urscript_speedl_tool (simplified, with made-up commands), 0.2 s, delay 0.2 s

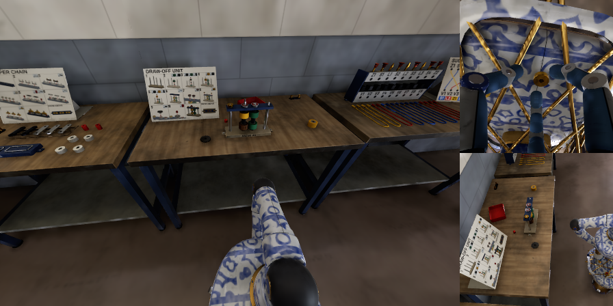R 123 1054 147, 1 100 -6, 96 -2 -29, 40, tips 0 -28 146, 24 14 147, -24 14 147. Base. Camera 1372, 0 68 73, 100 0 0

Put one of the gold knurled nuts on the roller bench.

speedl(in_tool([-0.030, 0.036, 0.025, 0.03, 0.06, 0.26]), a=5)
rq_move(183)
set_thumb([0.000, 0.000, 0.000])
set_index([0.000, 0.000, 0.000])
set_middle([0.000, 0.000, 0.000])
set_base([0.000, 0.000, 0.00])
